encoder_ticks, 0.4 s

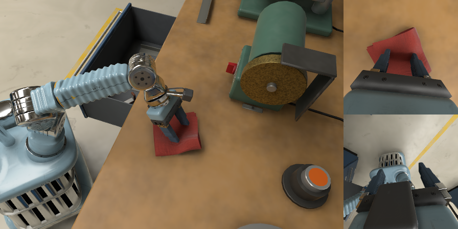R joints -12 12 17 61 -23 115 20, 424 -203 941, 0 0 -100, 0 -100 0, 94. L joints -34 34 -121 70 -131 -80 -38, 424 583 904, 43 30 -85, 58 -82 1, 56. Torso joints 241. Camera 733 368 1574, -46 28 -84, 45 89 4
1908,2187,2236,2745,1784,3358,2280,94,1666,2437,670,2840,552,1138,1621,56,241

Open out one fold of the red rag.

1907,2189,2236,2743,1783,3360,2280,94,1951,2306,953,2665,546,1042,1417,56,241
